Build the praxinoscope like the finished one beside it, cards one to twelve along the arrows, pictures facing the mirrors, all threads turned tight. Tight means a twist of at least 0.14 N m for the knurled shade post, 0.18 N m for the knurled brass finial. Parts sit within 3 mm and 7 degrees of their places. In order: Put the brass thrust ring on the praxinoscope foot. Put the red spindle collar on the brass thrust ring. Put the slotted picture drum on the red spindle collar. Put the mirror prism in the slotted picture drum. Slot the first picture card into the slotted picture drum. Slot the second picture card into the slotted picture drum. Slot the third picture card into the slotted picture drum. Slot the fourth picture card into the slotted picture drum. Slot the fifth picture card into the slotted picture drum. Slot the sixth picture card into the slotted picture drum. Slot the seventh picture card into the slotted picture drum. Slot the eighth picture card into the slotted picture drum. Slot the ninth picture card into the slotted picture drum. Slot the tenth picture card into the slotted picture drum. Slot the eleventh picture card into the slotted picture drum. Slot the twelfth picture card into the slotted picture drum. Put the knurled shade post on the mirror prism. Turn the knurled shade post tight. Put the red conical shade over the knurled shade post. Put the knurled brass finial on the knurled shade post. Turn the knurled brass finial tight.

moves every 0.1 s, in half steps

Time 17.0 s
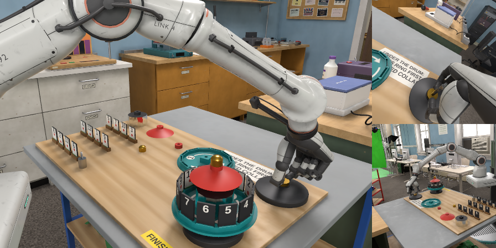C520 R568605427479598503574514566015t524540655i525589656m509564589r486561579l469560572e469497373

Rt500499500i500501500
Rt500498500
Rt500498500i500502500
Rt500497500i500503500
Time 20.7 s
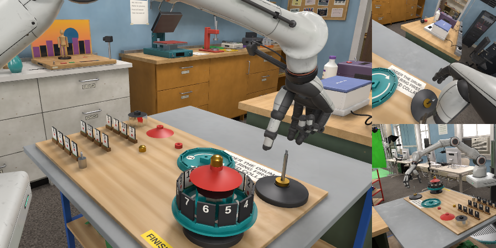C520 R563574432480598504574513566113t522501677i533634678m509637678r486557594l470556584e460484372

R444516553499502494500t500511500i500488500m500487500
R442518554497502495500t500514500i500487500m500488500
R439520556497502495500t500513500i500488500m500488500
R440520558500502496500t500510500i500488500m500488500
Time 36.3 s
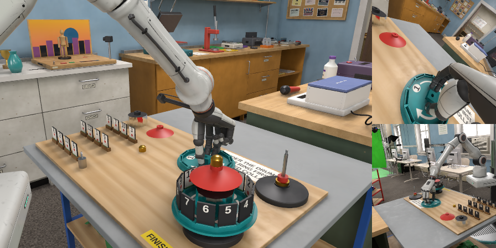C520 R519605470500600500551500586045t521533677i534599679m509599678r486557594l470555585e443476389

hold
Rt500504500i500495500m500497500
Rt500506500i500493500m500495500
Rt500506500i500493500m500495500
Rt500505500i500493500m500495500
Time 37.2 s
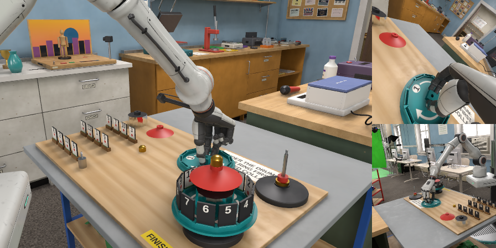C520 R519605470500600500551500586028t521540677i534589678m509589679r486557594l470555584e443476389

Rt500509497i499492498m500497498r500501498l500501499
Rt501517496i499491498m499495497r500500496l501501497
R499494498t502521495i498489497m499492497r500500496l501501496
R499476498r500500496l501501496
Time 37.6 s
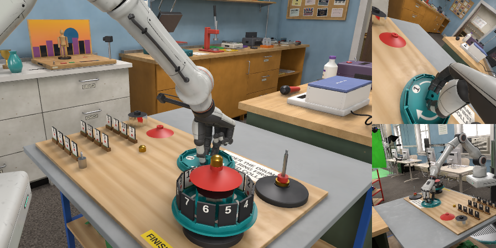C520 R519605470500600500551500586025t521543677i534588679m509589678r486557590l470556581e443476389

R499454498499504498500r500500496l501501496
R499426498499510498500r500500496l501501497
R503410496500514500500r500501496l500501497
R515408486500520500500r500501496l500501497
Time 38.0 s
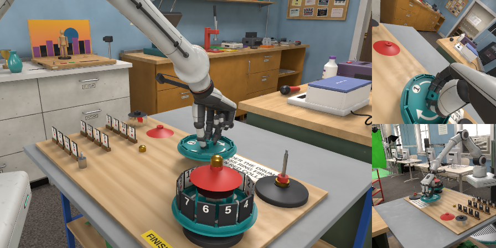C520 R519589469500600500558499581025t521543677i534588679m509589678r486558585l470558577e437470386

R527420475500524500500
R533446467500530500500r499501496l500501497
R536468466500534500500
R541478461500536500500
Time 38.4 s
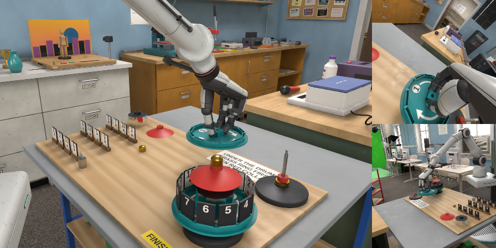C520 R527579463500600501576499565025t521543677i534588679m509589678r486558581l469559573e433466381

R549476455497536499500r500502498l500501499
R551474451497536499500
R552474453499538498500
R553476450499538498500
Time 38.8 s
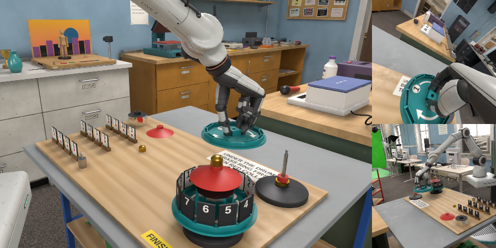C520 R538575453500600501591500542025t521543677i534588679m509589678r486560579l469560572e434466380

R551476451497538499500
R552476453497538499500
R552476453499536498500
R551478451499536498500
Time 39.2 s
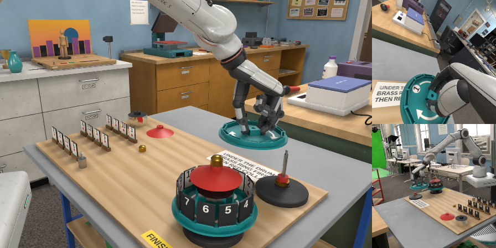C520 R550570443500600501599500515025t521543677i534588679m509589678r486560579l469560572e437467379

R551478451497538499500
R553476450497538499500
R551476451497536499500
R549478455497536499500
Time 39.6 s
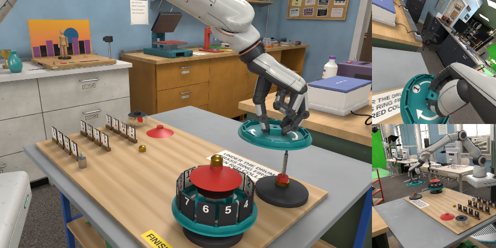C520 R561565432500600501599501487025t521543677i534588679m509589678r486560579l469560572e442470380

R542484460497534499500
R531504468499528498500
R517522480499518498500
R506528490
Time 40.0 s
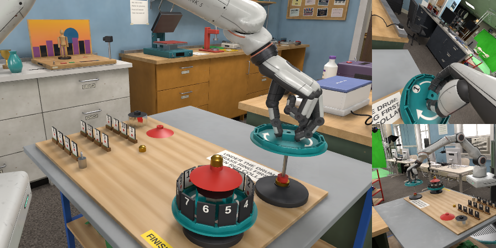C520 R567568427500600501595500469025t521543677i534588679m509589678r486560579l469560572e447475382

R501520497
R497512499
R497504499
R499500498
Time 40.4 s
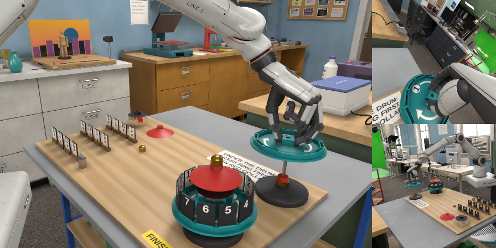C520 R567571427500600500595500469025t521543677i534588679m509589678r486560579l469560572e448476383

hold
hold
hold
R499506498
R499518498501500497500
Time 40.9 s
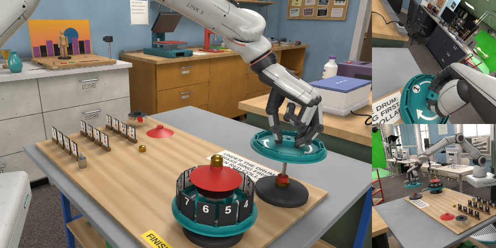C520 R567572427500600500595500469025t521543677i534588679m509589678r486560579l469560572e448476383

R496524497
R496524497
R499526498
R499532498
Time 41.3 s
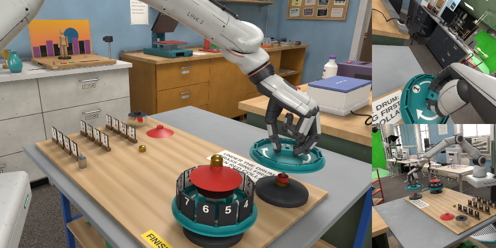C520 R567579427501600500595499469025t521543677i534588679m509589678r486560579l469560572e449478383

R498542496
R498550496
R496552497
R497544499
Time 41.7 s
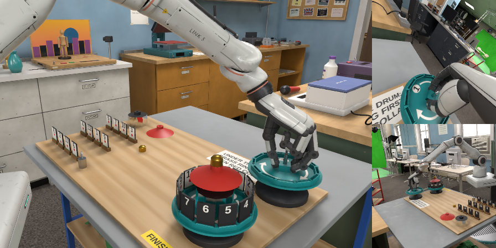C520 R567590427501600500595499469025t521543677i534588679m509589678r486560579l469560572e452481385

R497524499
R498506496
R498496496502500499500
hold
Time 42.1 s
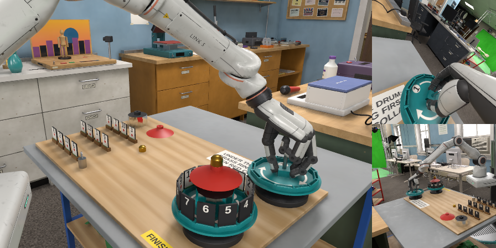C520 R567592427502600501595499469025t521543677i534588679m509589678r486560579l469560572e453482385

hold
Rt502514496i499491497m500493497r500501500
Rt501505499i500497499m500498499
Rt500499500i500501500m500501500r500499500
Rt500499500i500502500r500499500
Rt500499500i499502500m500502500
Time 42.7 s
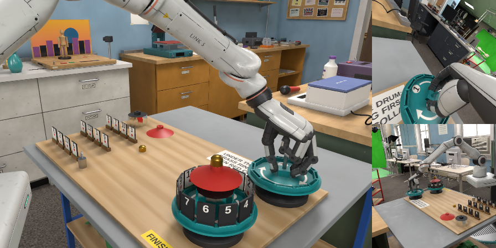C520 R567592427502600501595499469029t521541677i534590679m509591678r486560580l469560572e453482385

Rt500498500i500502500m500502500
Rt500495500i500506500m500505500r500500502l500499502
Rt500490500i500511500m500510500r500497504l500500504
Rt500487500i500514500m500514500r500498508l500498505
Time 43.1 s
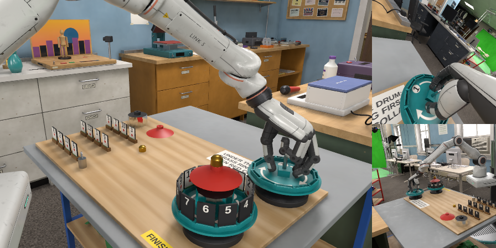C520 R567592427502600501595499469045t521533677i534599679m509599678r486558583l468559575e453482385

Rt500485499i500515499m500516499r500499506l501497508
Rt500484499i500516499m500517499r500500504
Rt500483500i500517500m500517500r500500503l501498504
Ri500512500r500500503l501500502
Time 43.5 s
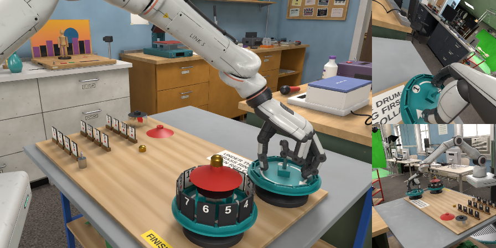C520 R567592427502600501595499469087t521513677i534621678m509621678r486557589l469556583e453482385

Rr500500503l501500502
Rr500500503
Rr499500503
hold
Rr500500501
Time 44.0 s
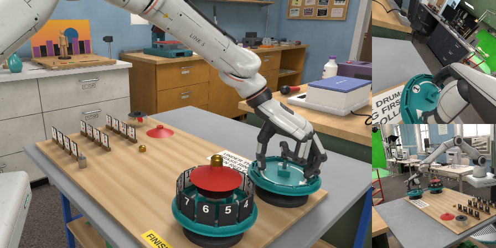C520 R567592427502600501595499469094t521509677i534624678m509624678r486557594l470556584e453482385

R499492498
R499466498
R499434498500498500500
R497408499500496500500
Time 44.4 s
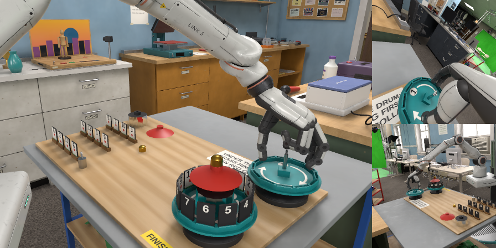C520 R567583427502600501595499470094t521509677i534624678m509624678r486557594l470556584e451480384

R494400505500492500500
R478414523500490500500
R459436543498488501500
R443470561499482503500
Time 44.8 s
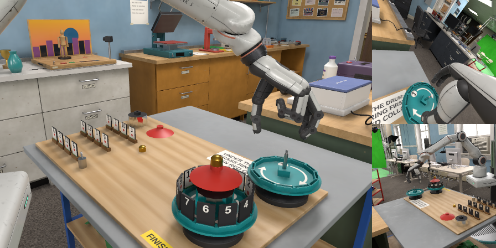C520 R561566434502600500598498478094t521509677i534624678m509624678r486557594l470556584e444473382

R435498571501476502500
R431512576500478500500
R428514580500480500500
R429512577501480502500
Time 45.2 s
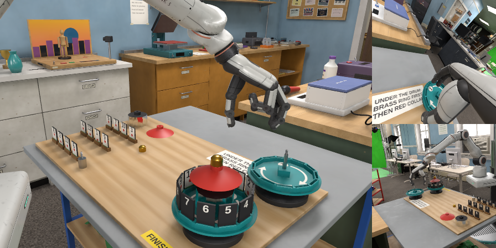C520 R546569451502600500600498495094t521509677i534624678m509624678r486557594l470556584e437470386

R430514574501480502500
R429514577501478502500
R429512577501480502500
R431512576501480502500
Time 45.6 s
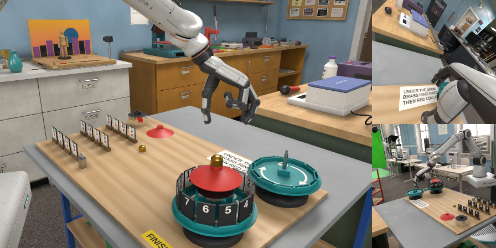C520 R531572469501600500599499510094t521509677i534624678m509624678r486557594l470556584e432469390

R431514576503480501500
R429514577503480501500
R429512577501480502500
R431512576501480502500
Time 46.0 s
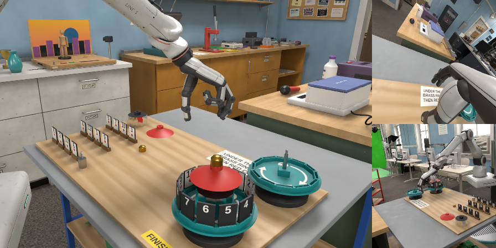C520 R516575486501600500597499525094t521509677i534624678m509624678r486557594l470556584e428470395

R432512578501480502500
R429512577503480501500
R429512577503480501500
R431512576503480501500
